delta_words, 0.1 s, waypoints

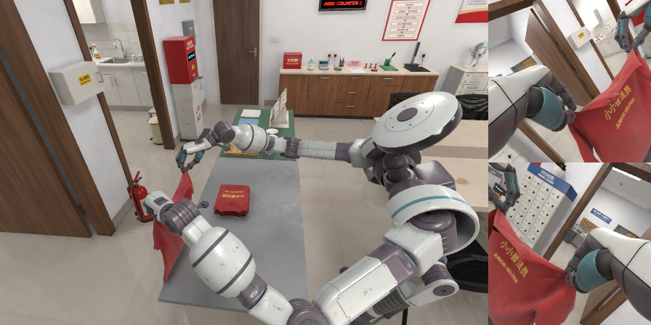R -290 668 966, -44 88 -16, -82 -47 -32, 0, tips 19 55 151, 26 69 155, 5 67 153. L -332 663 666, -36 88 31, 66 47 -58, 0, tips 22 -54 151, 31 -70 153, 6 -67 152. Base. Camera 1075, -1 55 83, 100 2 0

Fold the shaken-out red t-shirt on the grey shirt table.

R right 24 down 31 near 5 tipaway 1 ccw 2 tipright 2t507526488i503477490m501493497 L right 24 down 31 near 5 tipnear 1 cw 3 tipright 1t504474487i498518492m501506497 B500500500
